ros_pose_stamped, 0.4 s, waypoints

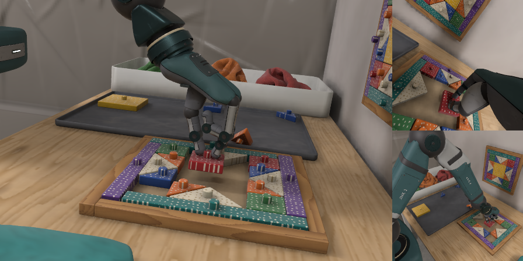R 568 -118 850, 4 5 -100, 94 -33 2, 2, tips 15 33 124, 16 56 126, 7 44 68. Base. Camera 586 -661 1033, -7 96 -28, 99 10 9
pose: {position: {x: 0.5679, y: -0.1179, z: 0.8499}, orientation: {x: -0.815, y: -0.579, z: -0.029, w: 0.009}}
gripper: {position: 0.0024}
thumb: {thumb_x: 0.0153, thumb_y: 0.0328, thumb_z: 0.1244}
index: {index_x: 0.0163, index_y: 0.0565, index_z: 0.1262}
middle: {middle_x: 0.0067, middle_y: 0.0440, middle_z: 0.0682}
base: {forward: 0.0000, left: 0.0000, turn_left: 0.000}

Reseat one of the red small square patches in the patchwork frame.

pose: {position: {x: 0.5408, y: -0.1443, z: 0.8605}, orientation: {x: -0.818, y: -0.574, z: -0.018, w: -0.009}}
gripper: {position: 0.0000}
thumb: {thumb_x: 0.0161, thumb_y: 0.0391, thumb_z: 0.1229}
index: {index_x: 0.0170, index_y: 0.0505, index_z: 0.1238}
middle: {middle_x: 0.0067, middle_y: 0.0439, middle_z: 0.0688}
base: {forward: 0.0002, left: 0.0000, turn_left: 0.000}
